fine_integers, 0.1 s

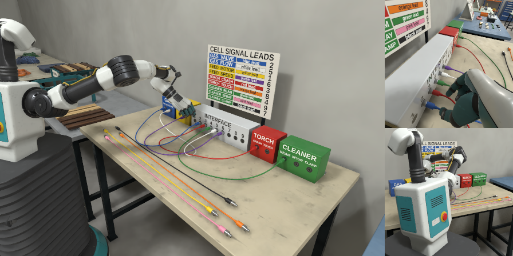R 458 -633 117, 43 -25 -87, -50 -87 0, 13, tips 15 27 124, 15 67 125, 7 43 72, -10 41 65, -21 39 59. Base. Camera -677 -996 587, 87 27 -42, 30 -95 1
45775,-63316,11695,28155,-7563,7527,1306,1454,2699,12446,1527,6701,12541,665,4310,7231,-1019,4097,6511,-2129,3903,5929,0,0,0

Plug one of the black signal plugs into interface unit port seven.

45837,-63311,11666,28157,-7576,7540,1302,1451,2712,12446,1544,6736,12471,665,4310,7431,-1022,4018,6552,-2092,3901,5936,-356,-102,64
